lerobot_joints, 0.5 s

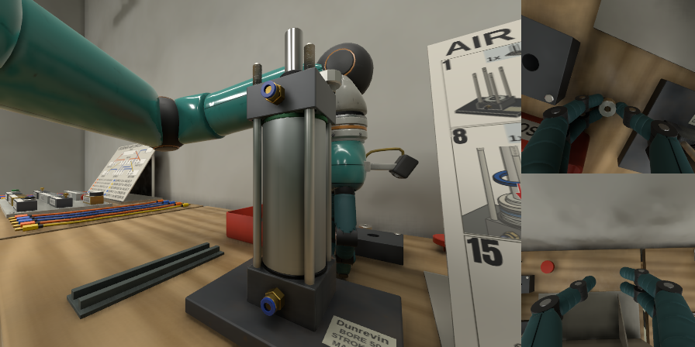R joints 123 76 -56 90 -88 105 -47, 575 -278 264, 34 0 -94, 1 -100 1, 33, tips 0 -26 145, 12 24 146, -12 24 146. L joints 100 57 -60 117 -90 97 -81, 441 111 18, 0 0 -100, -95 -31 0, 16, tips 0 18 146, 12 -15 146, -12 -15 147. Torso joints 380. Base. Head 34 0. Camera 169 51 126, 82 57 0, 57 -82 0
{"right_j1.pos": 122.7, "right_j2.pos": 76.3, "right_j3.pos": -56.4, "right_j4.pos": 90.1, "right_j5.pos": -87.6, "right_j6.pos": 104.8, "right_j7.pos": -47.4, "right_grip.pos": 26, "right_thumb_x.pos": 0.0, "right_thumb_y.pos": -25.7, "right_thumb_z.pos": 145.4, "right_index_x.pos": 11.5, "right_index_y.pos": 24.2, "right_index_z.pos": 146.5, "right_middle_x.pos": -11.5, "right_middle_y.pos": 24.1, "right_middle_z.pos": 146.4, "left_j1.pos": 100.3, "left_j2.pos": 57.4, "left_j3.pos": -60.2, "left_j4.pos": 116.6, "left_j5.pos": -89.5, "left_j6.pos": 97.5, "left_j7.pos": -80.9, "left_grip.pos": 12, "left_thumb_x.pos": 0.0, "left_thumb_y.pos": 17.9, "left_thumb_z.pos": 145.5, "left_index_x.pos": 11.5, "left_index_y.pos": -14.7, "left_index_z.pos": 146.1, "left_middle_x.pos": -11.5, "left_middle_y.pos": -14.7, "left_middle_z.pos": 146.5, "t1.pos": 379.9, "forward.pos": 0.0, "left.pos": 0.0, "turn_left.pos": 0.0, "pan.pos": 34.4, "tilt.pos": 0.0}

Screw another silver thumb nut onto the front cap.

{"right_j1.pos": 122.7, "right_j2.pos": 76.3, "right_j3.pos": -56.4, "right_j4.pos": 90.1, "right_j5.pos": -87.6, "right_j6.pos": 104.8, "right_j7.pos": -47.4, "right_grip.pos": 26, "right_thumb_x.pos": 0.0, "right_thumb_y.pos": -25.8, "right_thumb_z.pos": 145.0, "right_index_x.pos": 11.5, "right_index_y.pos": 24.4, "right_index_z.pos": 146.3, "right_middle_x.pos": -11.5, "right_middle_y.pos": 24.5, "right_middle_z.pos": 146.5, "left_j1.pos": 103.6, "left_j2.pos": 57.6, "left_j3.pos": -58.1, "left_j4.pos": 115.8, "left_j5.pos": -85.6, "left_j6.pos": 100.2, "left_j7.pos": -77.7, "left_grip.pos": 1, "left_thumb_x.pos": 0.0, "left_thumb_y.pos": 9.7, "left_thumb_z.pos": 142.6, "left_index_x.pos": 11.5, "left_index_y.pos": -9.9, "left_index_z.pos": 144.3, "left_middle_x.pos": -11.5, "left_middle_y.pos": -7.0, "left_middle_z.pos": 143.7, "t1.pos": 380.0, "forward.pos": 0.0, "left.pos": 0.1, "turn_left.pos": 0.0, "pan.pos": 34.4, "tilt.pos": 0.0}
